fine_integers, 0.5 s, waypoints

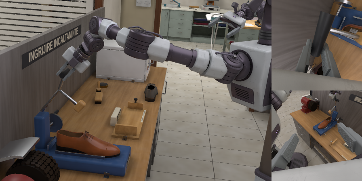R 381 -99 619, -2 93 -38, 94 14 30, 104. L 600 653 413, 45 45 -77, -55 -54 -64, 24. Camera -773 1326 888, 74 -59 -32, -61 -79 6
38142,-9891,61859,-12471,-17813,-11814,10399,60026,65346,41300,-22909,9508,-3406,2385

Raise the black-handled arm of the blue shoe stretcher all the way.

38182,-9839,61858,-12458,-17821,-11821,10400,64562,69792,43927,-21988,9144,-3771,2005
